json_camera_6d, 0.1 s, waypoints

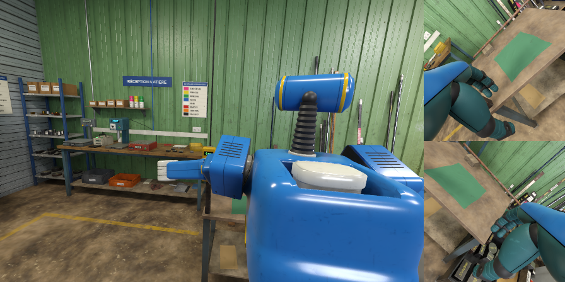R 543 321 979, -4 98 18, 5 -18 98, 65, tips 15 6 125, 22 87 125, 4 87 125. L 132 305 1031, -4 98 19, -15 18 -97, 61, tips 15 -9 124, 21 -85 126, 4 -85 125. Base. Camera 653, 4 -98 -18
{"right": {"position": [0.543, 0.321, 0.979], "rotation": [-0.998, -0.048, 0.044, 0.052, -0.178, 0.983], "gripper": 0.065, "thumb": [0.015, 0.006, 0.125], "index": [0.022, 0.087, 0.125], "middle": [0.004, 0.087, 0.125]}, "left": {"position": [0.132, 0.305, 1.031], "rotation": [0.988, 0.069, -0.139, -0.149, 0.177, -0.973], "gripper": 0.061, "thumb": [0.015, -0.009, 0.124], "index": [0.021, -0.085, 0.126], "middle": [0.004, -0.085, 0.125]}, "base": [0.000, 0.000, 0.000]}

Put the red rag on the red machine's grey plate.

{"right": {"position": [0.539, 0.320, 0.979], "rotation": [-0.998, -0.044, 0.044, 0.051, -0.177, 0.983], "gripper": 0.065, "thumb": [0.015, 0.006, 0.125], "index": [0.022, 0.087, 0.125], "middle": [0.004, 0.087, 0.125]}, "left": {"position": [0.129, 0.305, 1.032], "rotation": [0.988, 0.065, -0.139, -0.148, 0.177, -0.973], "gripper": 0.061, "thumb": [0.015, -0.009, 0.124], "index": [0.021, -0.085, 0.126], "middle": [0.004, -0.085, 0.125]}, "base": [0.003, 0.105, 0.000]}
